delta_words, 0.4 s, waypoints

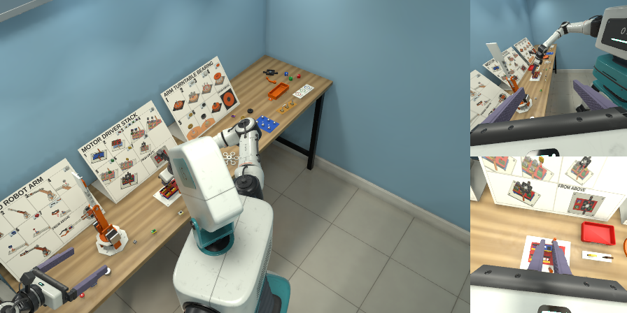R -370 1338 1130, -39 86 32, 63 0 78, 19. L -496 1045 573, 45 41 79, 88 -4 -48, 128. Base. Camera 1403, -3 72 69, 100 4 0

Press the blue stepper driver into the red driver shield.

R left 1 down 8 near 1 close 9 L down 1
